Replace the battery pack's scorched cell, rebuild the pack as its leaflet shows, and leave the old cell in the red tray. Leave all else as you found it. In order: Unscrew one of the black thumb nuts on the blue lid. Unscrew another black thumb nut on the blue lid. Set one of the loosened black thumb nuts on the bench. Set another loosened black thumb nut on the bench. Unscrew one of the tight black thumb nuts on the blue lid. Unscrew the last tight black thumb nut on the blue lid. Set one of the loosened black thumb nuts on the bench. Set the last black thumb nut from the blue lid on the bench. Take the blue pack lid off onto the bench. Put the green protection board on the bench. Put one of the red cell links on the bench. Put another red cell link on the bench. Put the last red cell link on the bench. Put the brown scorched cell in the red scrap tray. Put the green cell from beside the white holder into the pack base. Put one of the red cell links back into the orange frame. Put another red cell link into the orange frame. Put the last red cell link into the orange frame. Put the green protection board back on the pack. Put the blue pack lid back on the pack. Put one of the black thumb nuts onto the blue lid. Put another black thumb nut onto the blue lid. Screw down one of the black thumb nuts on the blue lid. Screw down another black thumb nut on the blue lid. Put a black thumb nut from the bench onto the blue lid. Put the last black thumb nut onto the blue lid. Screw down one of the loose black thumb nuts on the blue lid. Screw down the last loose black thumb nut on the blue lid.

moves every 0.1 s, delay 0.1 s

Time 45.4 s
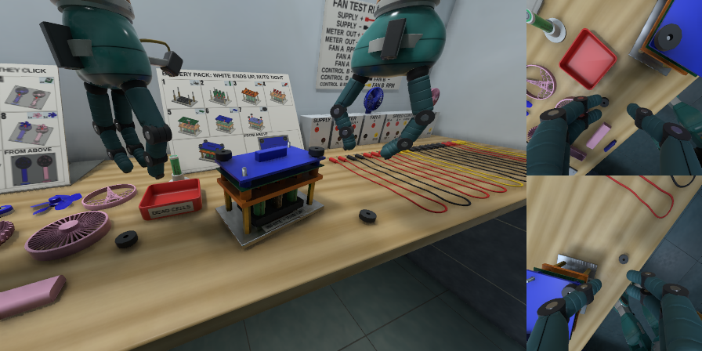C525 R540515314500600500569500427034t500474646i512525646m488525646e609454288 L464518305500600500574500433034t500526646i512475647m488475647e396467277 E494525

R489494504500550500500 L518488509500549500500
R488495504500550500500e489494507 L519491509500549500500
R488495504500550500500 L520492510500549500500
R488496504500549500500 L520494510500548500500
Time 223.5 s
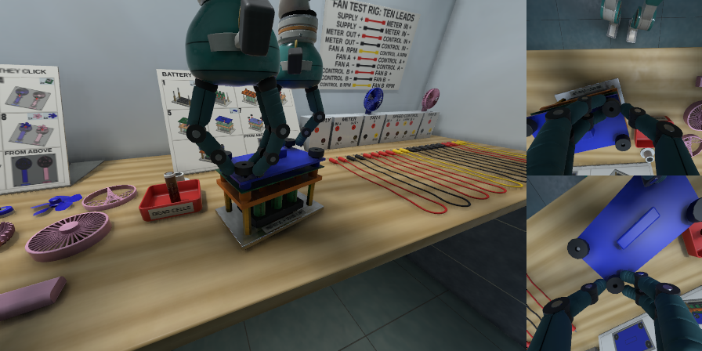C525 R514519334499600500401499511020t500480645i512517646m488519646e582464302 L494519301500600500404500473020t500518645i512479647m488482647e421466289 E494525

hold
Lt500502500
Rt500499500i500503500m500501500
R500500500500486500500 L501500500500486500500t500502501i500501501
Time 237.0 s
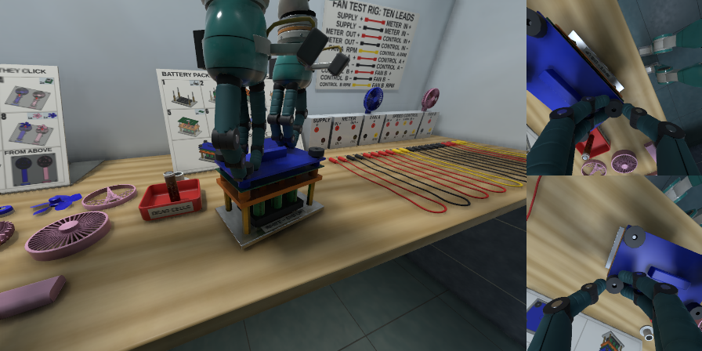C525 R514519334500600500428500430016t500481645i512514646m488515646e582465302 L495519301500600500460500408016t500518645i512486646m488484646e422466290 E494525

R498499501500561500500 L499500500500561499500
R498499501500557500500t500508497i500494498m500495498 L499500500500557500500t500492497i500505498m500506498
R499499501500536500500t500503499i500498499m500498499 L499500500500536500500t500497499i500502499m500502499
R499499501500513501500t500499500i500501500m500501500 L500500500500513500500t500501500i500499500m500499500
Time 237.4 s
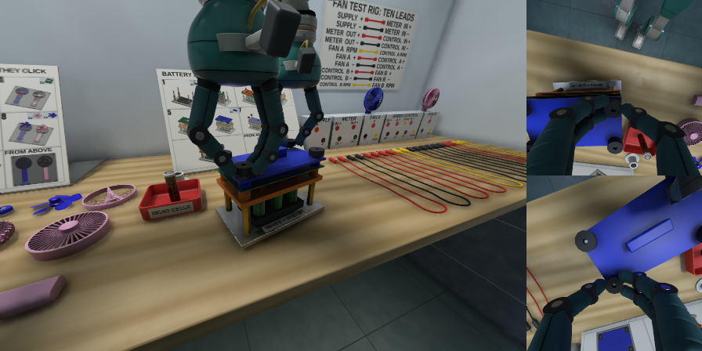C525 R514519334500600500400500506017t500480645i512514646m488515646e582465302 L495519301500600500405500468016t500518645i512485646m488483646e421467289 E494525

Rt500498500i500502500m500502500 Lt500503500i500498500m500498500
R500500501500500500500t500497500i500504500m500504500 Lt500504500i500497500m500497500
R500500501 L500500500500500500500
Lt500501500
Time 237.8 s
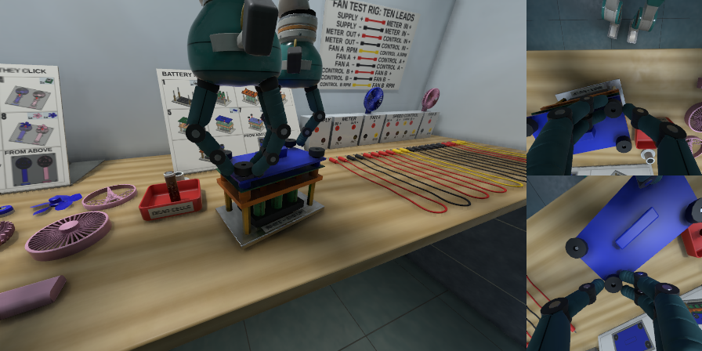C525 R514518334499600500401499511023t500477645i512517646m488518646e582465302 L495519301500600500404500472023t500521645i512482646m488481646e421467289 E494525

Rt500501500i500504500m500503500 Li500497500m500499500
R500500500500496500500t500501500i500504500 L500499500500496500500t500501500m500499500
R500500500500475500500 L500500500500475500500i500497500e500496500
R500500500500453500500m500501500 L500500500500453500500
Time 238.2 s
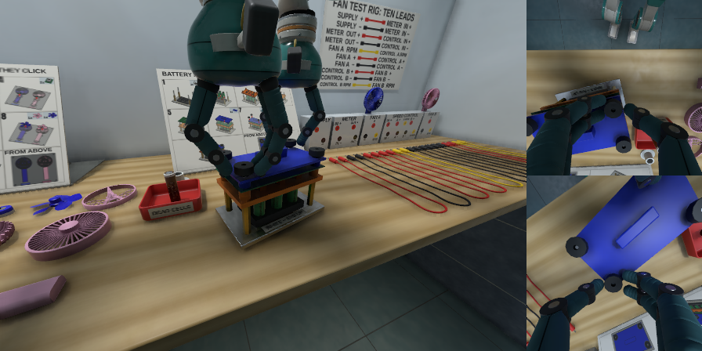C525 R514518334499600500400499505026t500477645i512521646m488521646e581465302 L495519301500600500406500466026t500522645i512480646m488479646e421466289 E494525

R500500500500442500500 L500500500500442500500m500499501
R500500500501439500500 L499500500500440500500
R500500500501440500500 L499500500500440500500
R500500501500439500500 L500500501500439500500
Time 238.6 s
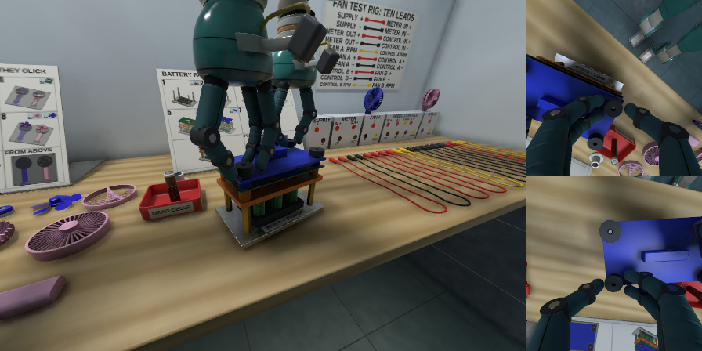C525 R514518334499600500431500428027t500477645i512522646m488521646e582465302 L495519301500600500463500407028t500523645i512478646m488478647e421466289 E494525

R500500501500439500500e500496500 L500500500500439500500
R501500500500440500500m500501500 L500500500500439500500
R501499499501439500500 L500500500500439500500
R500500500501439500500 L500500500500439500500
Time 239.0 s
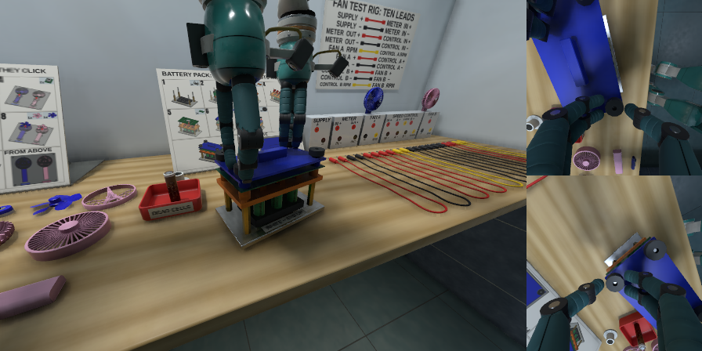C525 R514518334500600500513500401027t500477645i512522646m488522646e582464302 L495519301500600500550500413028t500523645i512478646m488478647e421466289 E494525

R500500500500439500500 L500500500500439500500
R500500500500439500500 L500500500500439500500
R500500500500439500500 L500500500500439500500e500497500
R500500500501439500500 L501500500500440500500
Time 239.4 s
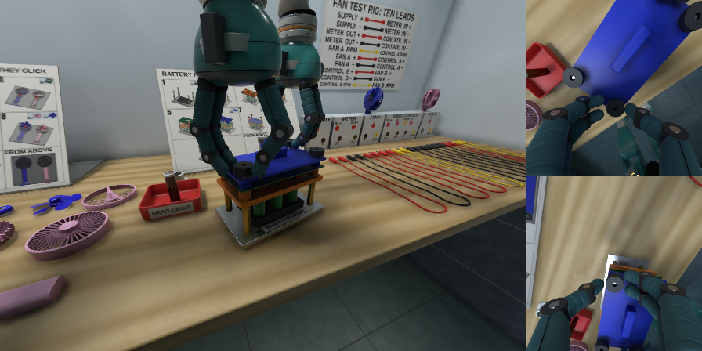C525 R514518334499600500586500449028t500477645i512522646m488522646e582464302 L495519301500600500599500485028t500523645i512478646m488478647e421466289 E494525

R500500500501439500500 L500500500500439500500
R500500500500440500500 L499500500500439500500
R500500500500440500500 L500500500500440500500
R499500499500439500500 L501500500500439500500
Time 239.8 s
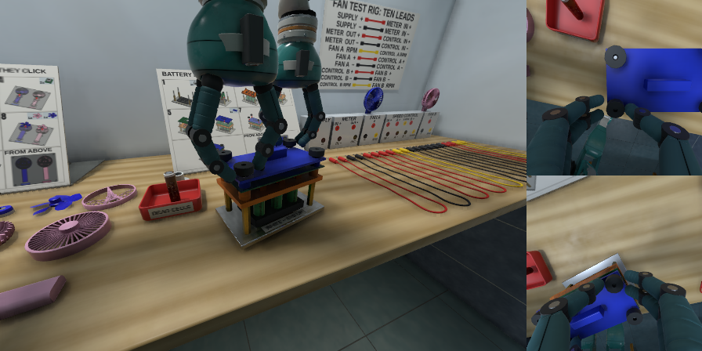C525 R514518334500600500594500535028t500477645i512522646m488522646e582464302 L495519301500600500573500568028t500523645i512478646m488478647e421466289 E494525

R500500500500439500500 L501500500500439500500
R500500500500440500500 L500500500500440500500
R500500500501440500500 L500500500500440500500
R500500500501440500500 L500500500500440500500
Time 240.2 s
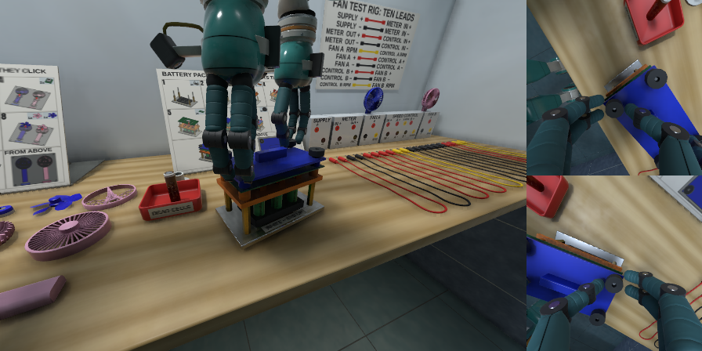C525 R514518334500600500531500595028t500477645i512522646m488522646e582465302 L495519301500600500493500600028t500523645i512478646m488478647e421466289 E494525

R501500500500439500500 L500500500500439500500e500497500
R500500500500439500500t500504500i500497500m500497500 L500500500500439500500t500497501i500503501m500505500
R500500500500439500500t500505500i500496500m500496500 L500500500500439500500t500496501i500504501m500506500
R500500500500443500500t500505500m500496500 L500501499499443500500t500496500i500504500
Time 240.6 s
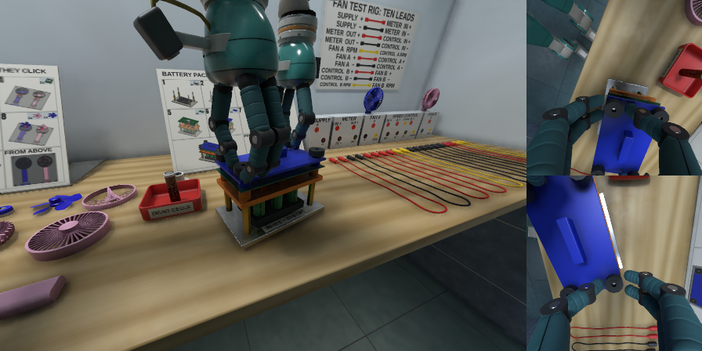C525 R514518334499600500444500583025t500479646i512520646m488521646e582465302 L495519301500600500417500556025t500522646i512479647m488480647e421465289 E494525

R500500501500465500500t500499499i500496500m500496500 L500501500500464500500t500494500i500506500m500505500
R500500501500491500500t500498499i500496500m500496500 L500500500500491500500t500497499i500502499m500503499
R499500500500522500500i500496500m500496500 L500500500500523500500t500493498i500504499m500505498
R499500500500547500500t500504500i500500499m500500499 L500500500500548500500t500492496i500505498m500506497
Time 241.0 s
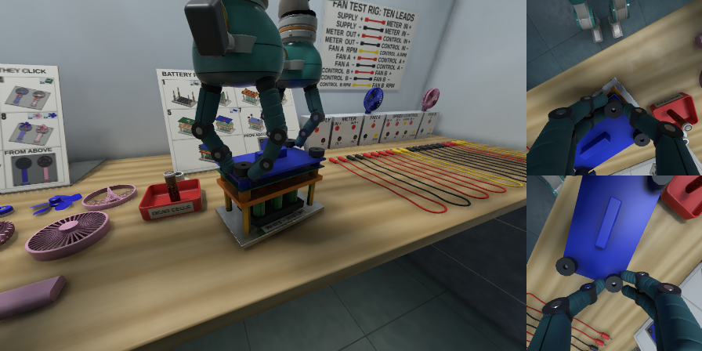C525 R514518335499600500418500557021t500478645i512516646m488516646e582465302 L495519301500600500402500522018t500519646i512484647m488484647e421466289 E494525

R500500500500559500500t500509498i500498499m500498499 L500500500500559500500
R500500500500561500500t500513496i500495498m500495498e500496500 L500499500500560500500t500490496i500506498m500508497
R500500500500561500500t500513496i500494498m500493498 L500499500500561500500t500489496i500506498m500509497
R499500500500561500500i500494498m500492497 L500499500500561500500t500488496i500507498
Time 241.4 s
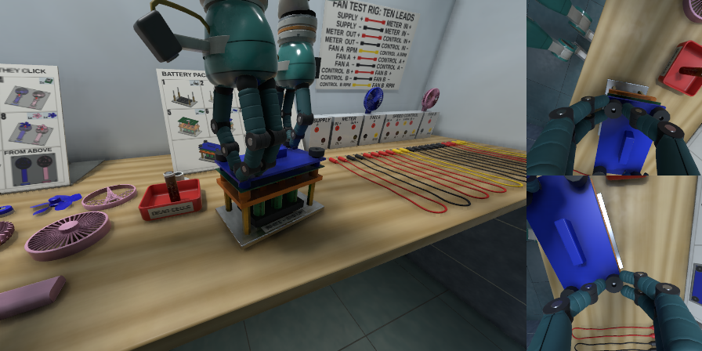C525 R514519334500600500490500599017t500481645i512514645m488515646e582464302 L495519301500600500453500588016t500518645i512485646m488485646e421466289 E494525

R500500500500561500500i500494498 L500499500500561500500m500509497
R500500501500557500500 L500499499500557500500
R500500501500536500500 L499499499500536500500
Rm500493498 L499499499500513500500
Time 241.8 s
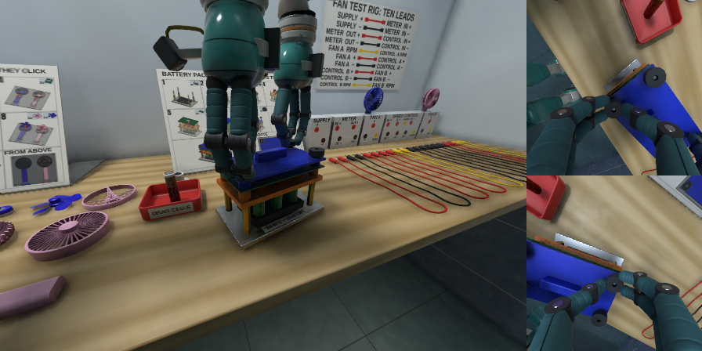C525 R514519334500600500567500574016t500482645i512514645m488515645e582464302 L495519302500600500533500594015t500518645i512486646m488485646e421466289 E494525

hold
R500500501500500500500
R500500500500504500500 L499499500500504500500
R500500500500525500500 L499499500500524500500
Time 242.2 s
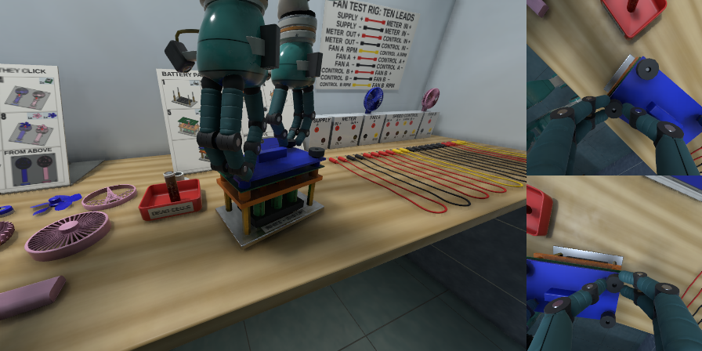C525 R514519334500600500571500570016t500482645i512514645m488515646e582464302 L495519302500600500539500592015t500518645i512486646m488485646e421466289 E494525

R500500500500547500500 L500499499500546500500
R500500500500558500500 L500499499500558500500
R500500500500560500500 L500499499500561500500
R500500500500561500500 L500499499500561500500
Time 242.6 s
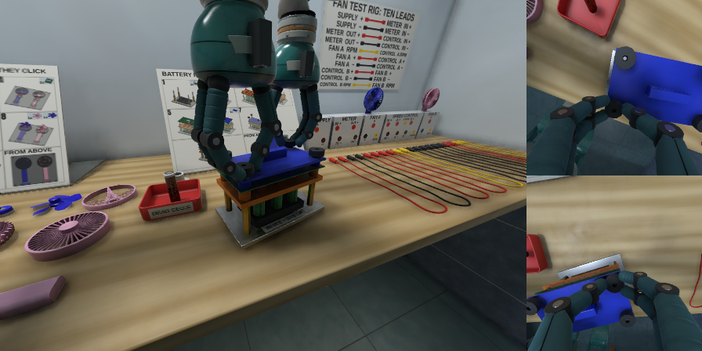C525 R514519334500600500599500510016t500482645i512514645m488515646e582465302 L495519302500600500588500548015t500518645i512486646m488485646e421466289 E494525

R500500501500561500500 L500499499500561500500
R500500500500561500500 L500499499500561500500
R500500500500561500500 L499499499500561500500
R500501500499560500500 L499499499500561500500
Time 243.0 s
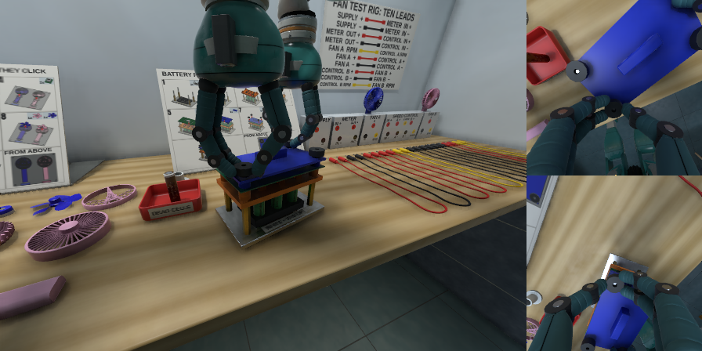C525 R514519334500600500569500428016t500482645i512514646m488515646e582465302 L495519301500600500592500460015t500518645i512486646m488485646e422466289 E494525

R500501500499560500500e500497500 L499499500500560500500
R500500500500561500500 L499499500500561500500
R499500499500561500500 L499499500500561500500
R499500499500561500500 L499499500500560500500
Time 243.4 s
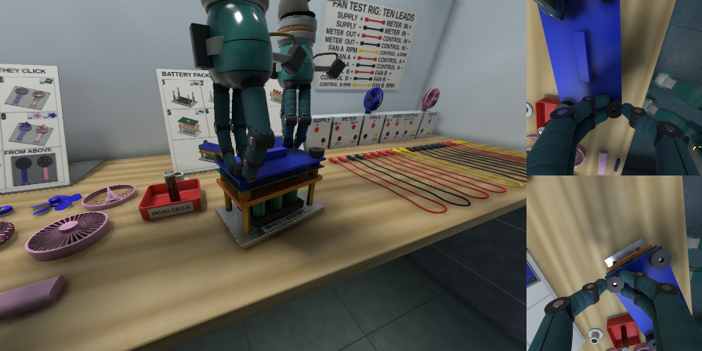C525 R514519335500600500488500401016t500482645i512514646m488515646e582464302 L495519301500600499526499403015t500518645i512486646m488485646e422467290 E494525

R499500499500561500500 L499498500500561500500
R499500499500560500500 L499498500501561500500e499495500
R499499500499560501500 L499499501500561500500
R499500500499561501500 L499499501500560500500
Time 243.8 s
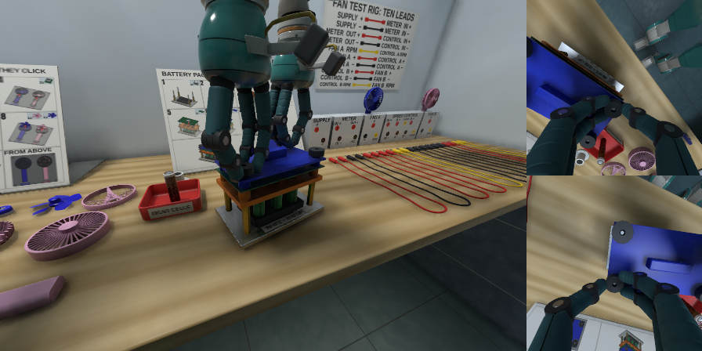C525 R514519334500600500415500448016t500482645i512514646m488515646e582464302 L495519301500600500440500420015t500518645i512486646m488485646e422466290 E494525

R499500500500557500500t500508497i500495498m500495498 L500499501500556499500t500491497i500505498m500506498
R498500500500535500500t500503499i500498499m500498499 L500499501500536499500t500497499i500502499m500502499
R498500500500513500500t500499500i500501500m500501500 L500499500500513500500t500501500i500499500m500499500
Rt500498500i500503500m500503500 Lt500502500i500498500m500498500
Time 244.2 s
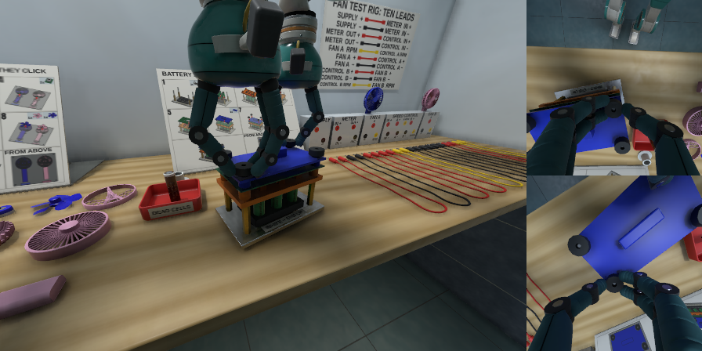C525 R514519334500600500401500511017t500481645i512514645m488515646e582465302 L495519301500600500404500472016t500518646i512485646m488484647e421466290 E494525

Rt500498500i500504500m500504500 Lt500503500i500497500m500497500
Rt500498500i500504500m500504500 Lt500504500i500496500m500496500
R500500500 Li500496500
L500500500t500501500i500496500m500497500
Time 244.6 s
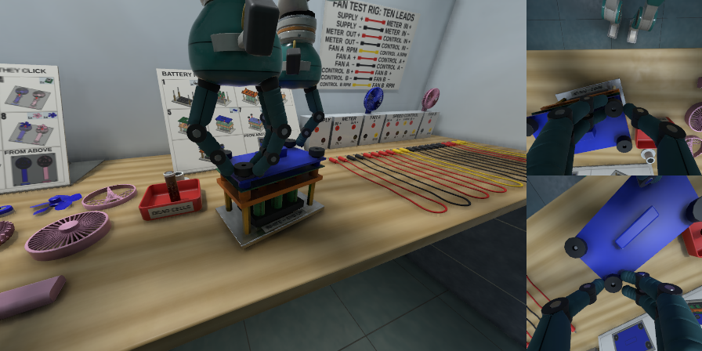C525 R514519334500600500401500511024t500478646i512518645m488519646e581465302 L495519301500600500404500472024t500522646i512482646m488481647e421466290 E494525

Lm500498500
hold
R500500500500496500500i500502501m500501501 L500500500500496500500
R500500500500475500500m500502501 L500500500500475500500
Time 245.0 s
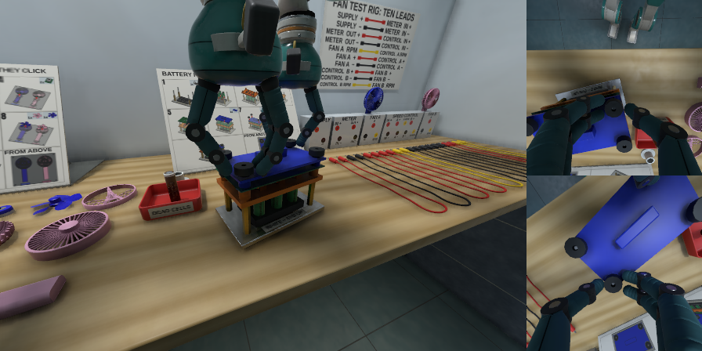C525 R514519334499600500401499511025t500477646i512519646m488520646e581465302 L495519301500600500404500472027t500523646i512479646m488479647e421466290 E494525

R501500500500453500500i500502501 L500500500500453500500
R501500500500441500500 L500500500500442500500
R500500500500439500500i500501500 L500500500500439500500
R500500500501440500500 L500500500500440500500
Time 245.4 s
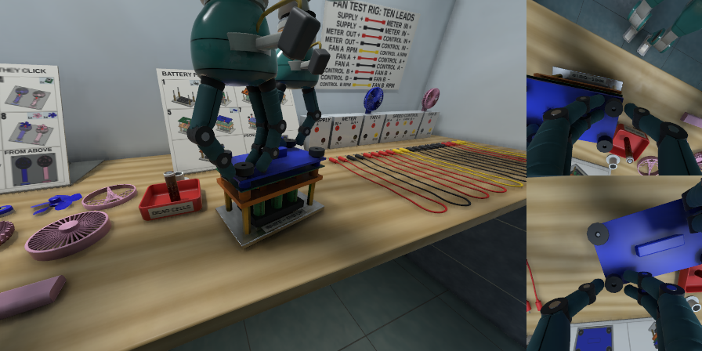C525 R514519334499600500416499445027t500477646i512521647m488521647e582465302 L495519301500600500443500418027t500523646i512478646m488478647e421466290 E494525

R500500500501439500500i500501500 L500500500500439500500
R500499500500439500500 L500500500500439500500
R500499500500440500500 L500500501500440500500
R500500500500440500500 L500500501500440500500e500497500
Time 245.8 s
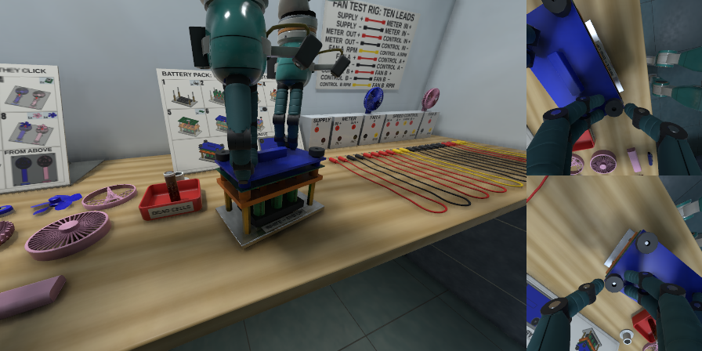C525 R514519334499600500491500400027t500477646i512522646m488521647e582465302 L495519301500600500530500405027t500523646i512478646m488478647e421466290 E494525

R500500500501440500500 L500500500500440500500
R499500500501439500500 L499499499500439500500
R499500501500440500500 L499500499500440500500
R499500501500439500500 L499500500500439500500
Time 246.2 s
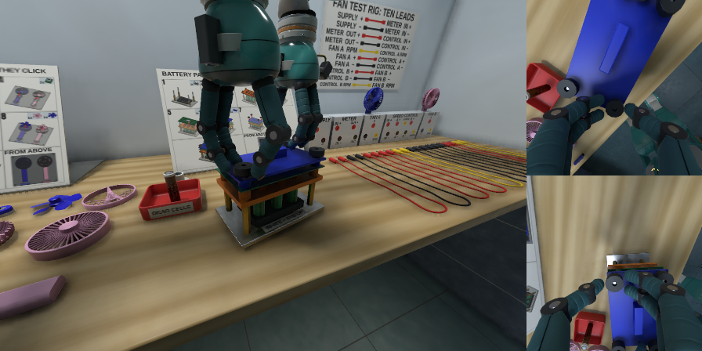C525 R514519334499600500572500431027t500477646i512522646m488521647e581465302 L495519301500600500593500463027t500523646i512478646m488478647e421466289 E494525

R500500501500439500500 L500500500500439500500
R500500500501439500500 L500500500500439500500
R500500499501439500500e501496500 L500500500500439500500
R501500499500440500500 L500500500500440500500
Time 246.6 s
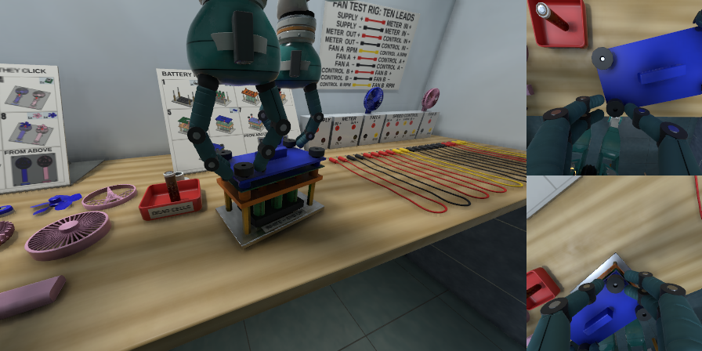C525 R514519334500600500599500514027t500477646i512522646m488521647e581464302 L495519301500600500586500550027t500523646i512478646m488478647e421466289 E494525

R501499500500440500500 L500500499500440500500
R500500500500440500500 L500500499499440500500e501497500
R500500500500439500500 L500500500499439500500
R500500499500439500500 L500500501500439500500
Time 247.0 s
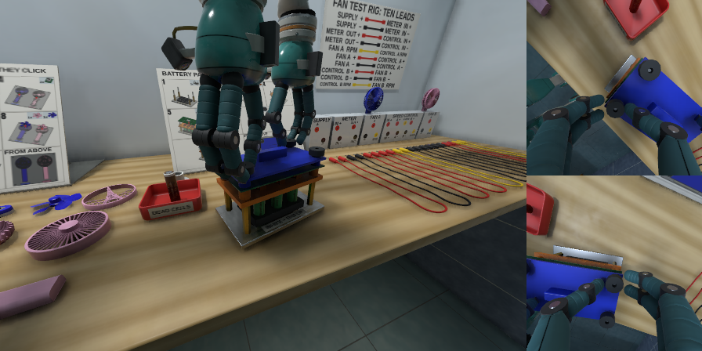C525 R514518334500600500552500586027t500477646i512522646m488521647e581464302 L495519301500600500515500599027t500523646i512478646m488478647e421465289 E494525

R501500500500439500500 L500501500500439500500
R500499500500439500500 L500500500500439500500
R500499501500440500500t500505500i500496500m500496500 L501500500500440500500t500495500i500504500m500505500
R500500500500439500500i500495500m500495500 L500500500500439500500t500494500i500505500
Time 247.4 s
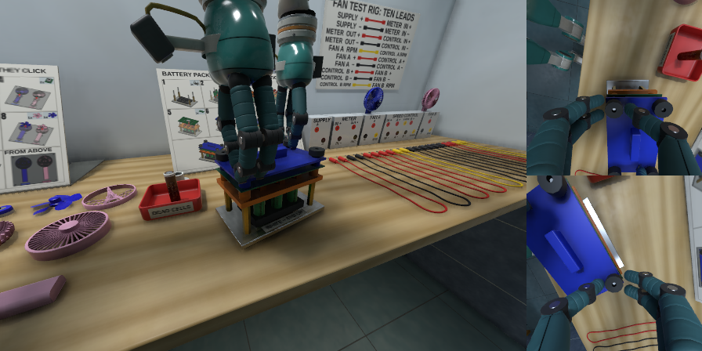C525 R514518334500600500464500593027t500477646i512522646m488521647e581464302 L495519301500600500431500573027t500523646i512478646m488479647e421465289 E494525

R500501500500444500500t500505500m500495500 L499500500499444500500t500494500m500506500
R500501500500464501500t500500499i500495500m500495500 L499500500499464500500t500500499i500505500m500505500
R499500501500490501500t500504499i500499500m500498500 L500500500500490500500t500496499i500501500m500502499
R500500501500521500500t500509497i500496498m500496498 L501500500500521500500t500492497i500504499m500505498
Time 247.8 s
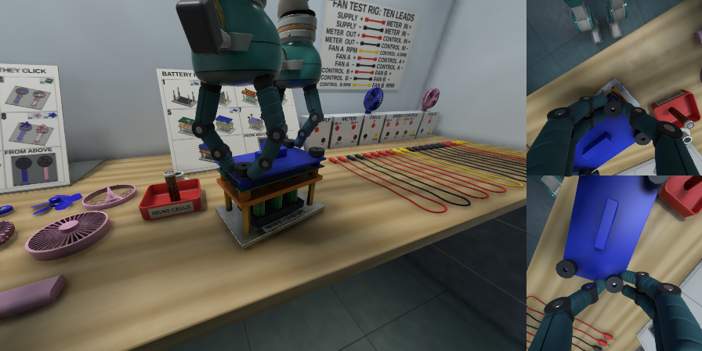C525 R514518334499600500415499553020t500480646i512516647m488516647e582465302 L495519301500600500401500517019t500519646i512483647m488483647e421466289 E494525

R500500500500545499500t500513496i500495498m500494497 L500500500500545500500t500487495i500507497m500508496
R499500500500556500500i500494498m500493497 L500500500500555500500t500487495i500508497m500508497
R499500500500558500500t500512495i500494498m500493497 L501500500500557500500t500487495m500509497
R499500500500559500500 L501500500500557500500
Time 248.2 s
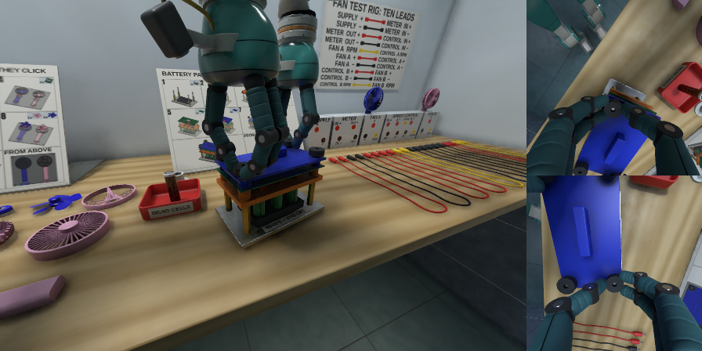C525 R514519334500600500464500593016t500482646i512514646m488515646e582465302 L495519302500600500431500572015t500517645i512485646m488484646e421466289 E494525

R499499501500558500500 L500500499500557500500
R499499501500558500500e500496500 L500500499500557500500
R499500501500558500500 L500500499500557500500
R500499501500559500500 L499499499500558500500
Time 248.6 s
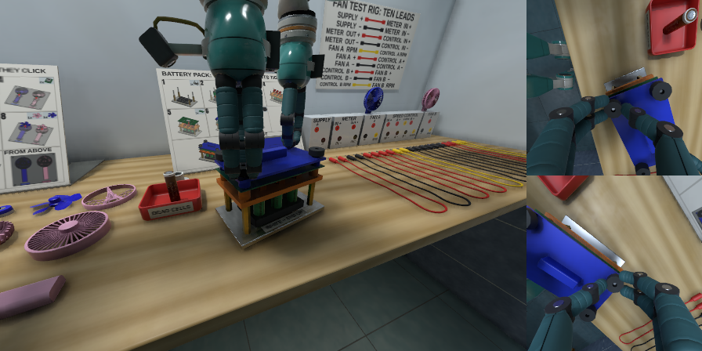C525 R514519334500600500547500588015t500482645i512515646m488515646e581464302 L495519302500600500508500600015t500517645i512485646m488485646e421466290 E494525

R500499500500558500500 L499499499500557500500
R500500500500558500500 L499499499500557500500
R500500500500554500500 L499499498500553500500e499496499
R501499500500533500500 L498499499500533500500
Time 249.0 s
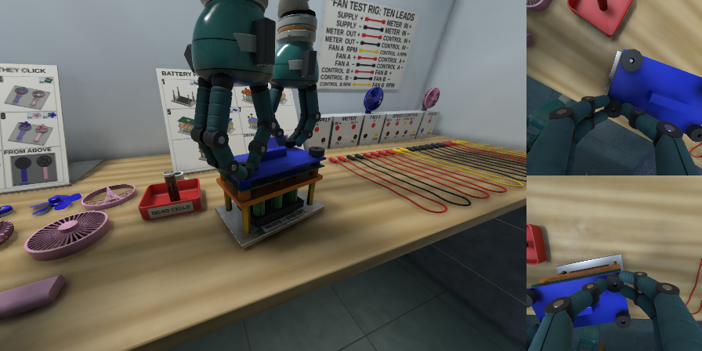C525 R514519334499600500597501523015t500482645i512515646m488515646e582464302 L495519302500600500580500560015t500517645i512485646m488485646e421466289 E494525

R500499500500512500500t500509496i500495498m500495498 L498499499500513500500
Rt500508498i500496499m500496499
Rt500509497m500495499
R500499500500502500500i500496498 L498499499500501501500t500485494i500507498m500509497
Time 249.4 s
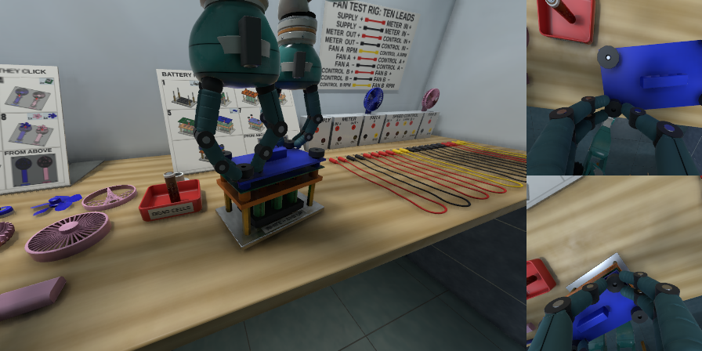C525 R514519334499600500600501503016t500482645i512515646m488516646e582464302 L495519302501600500591499542015t500518646i512486646m488485646e421466289 E494525

R500500500500515500500t500511496i500494498m500493498 L498499499500514501500t500482493i500509497m500511496
R500500500500529500500m500493497 L499500499500529501500t500481492
R500500500500536500500t500513495i500492497m500491497 L499500499500536500500i500509496m500511495
R500500500500537500500t500515494i500491496m500490496 L498499499500537500500t500482492
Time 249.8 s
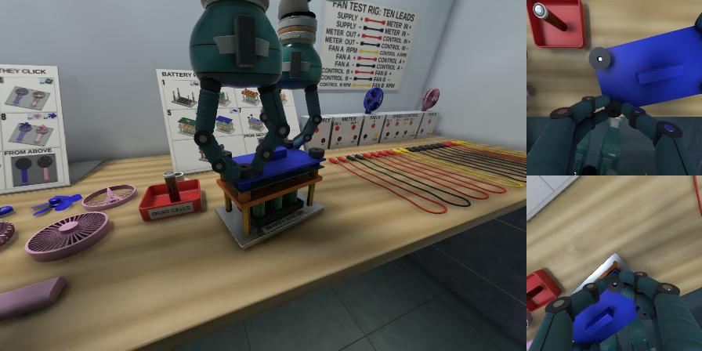C525 R514519334499600500597501474016t500482645i512515646m488515646e582465302 L495519302500600500599500515014t500517645i512486646m488485646e422466289 E494525

R500499500500536500500t500511496i500494498m500493498 L498500499500536500500
R500499499500536500500 L498500499500536501500
R500499499499537500500 L498500499500537501500
R500500499499537500500m500493497 L498500499500537500500
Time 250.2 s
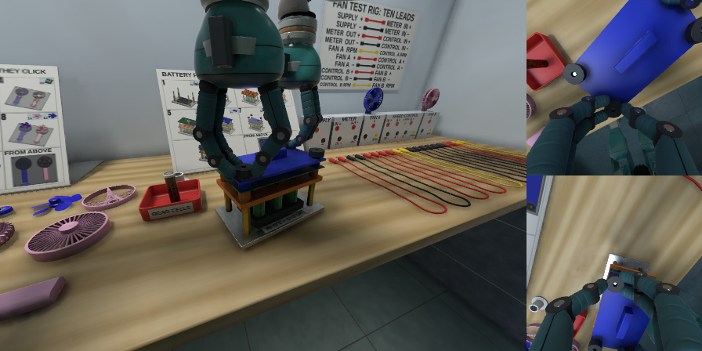C525 R514519334499600500570501428015t500483645i512515646m488515646e582465302 L496519301500600500593500462014t500517645i512486646m488485646e422466289 E494525

R500500499500537500500t500513495i500492497m500492497 L498500499500538500500
R500500499500537500500t500514494i500491496m500490496 L498500500500537500500
R500500499499537500500t500516493i500489496m500489496 L498500500500537501500
R500499499499537500500i500490496 L498499501500537501500
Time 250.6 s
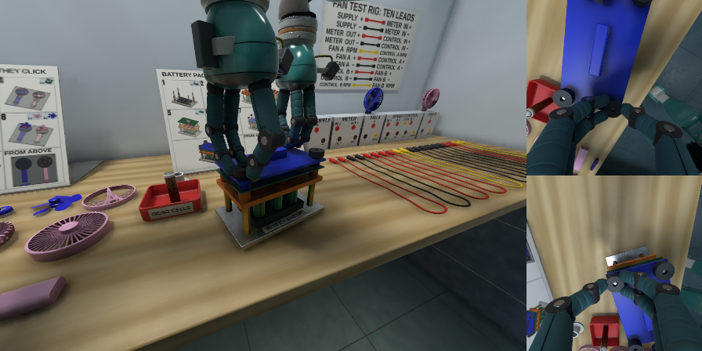C525 R514519334499600500522500402015t500483645i512514645m488515646e582465302 L496519301501600500559499419014t500517645i512486646m488485646e421466289 E494525

R499499499500537500500 L498499501500537500500
R499500499500536500500 L498500501500537500500
R499500499499537500500 L498500501500537500500
R499500499499537500500 L499500501501537500500
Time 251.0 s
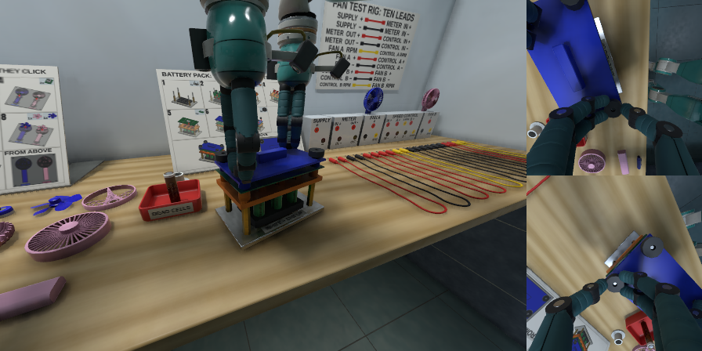C525 R514519335499600500468500405015t500483645i512514645m488515646e582465302 L495520301500600499507499400014t500517645i512485646m488485646e422466289 E494525

R499500498500536500500 L499500501501537500500
R499500498500535500500 L499499501500536500500
R499500499499526500500 L500499501500527500500
R500500500500496500500 L500500500500496500500
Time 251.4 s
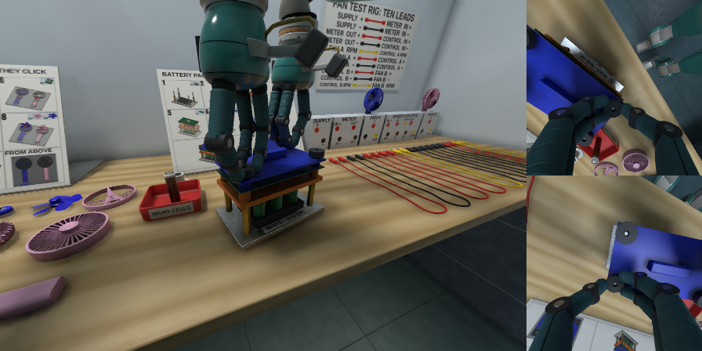C525 R514519334499600500425500434015t500483645i512514645m488515646e582465302 L495520301500600499457499410014t500517645i512484646m488486646e421466289 E494525

hold
Li500512496m500511497
hold
hold
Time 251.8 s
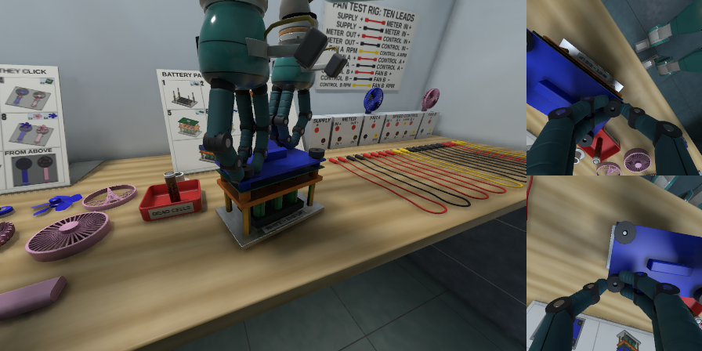C525 R515519335499600501430500428015t500483645i512515645m488515646e582465302 L495520301500600499465500406014t500516645i512484646m488485646e421466289 E494525

R499499500500520500500
R498498500499537499500t500511495i500493497m500493497 Lt500488495i500508497m500507497
R498498501499528500500t500504499i500498499m500497499
R498499501500510500500t500499500i500501500m500501500
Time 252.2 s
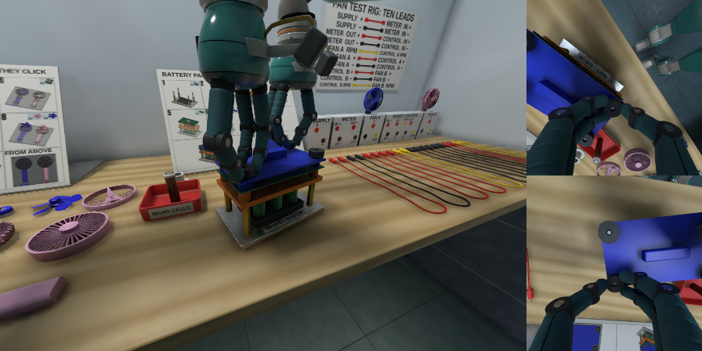C525 R514519334500600499410500456015t500482645i512515645m488515646e581466302 L495519301500600500465500406014t500516645i512484646m488485646e421466289 E494525

Rt500498500i500502500m500502500
Rt500497500i500504500m500504500
Rt500498499i500504500m500504500
Rt500498499
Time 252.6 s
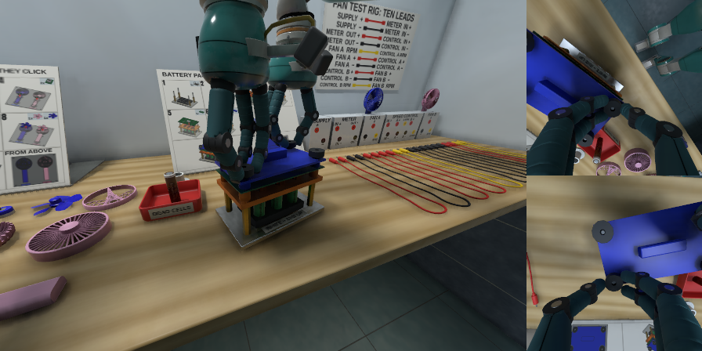C525 R514519335500600500410500457023t500479646i512518645m488518646e581465302 L495520301500600500465500406014t500516645i512484646m488485646e421466289 E494525

Ri500501500
R500500500500497500500t500499500i500501500m500502500
R500500500500479500500
R500500500500459500500i500502501
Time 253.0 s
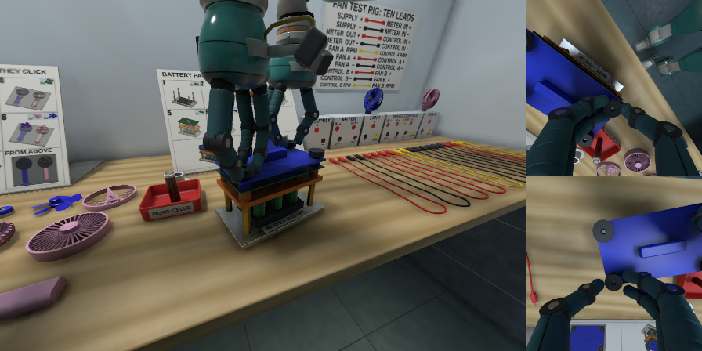C525 R514519335500600500416500446026t500477645i512520646m488520646e581465302 L495520301500600500465500406014t500516645i512484646m488485646e421466289 E494525

R500501500500450500500m500501501
R500501499500449500500
R500500499500448500500m500501500
R500499500500448500500t500503501i500496501m500496500
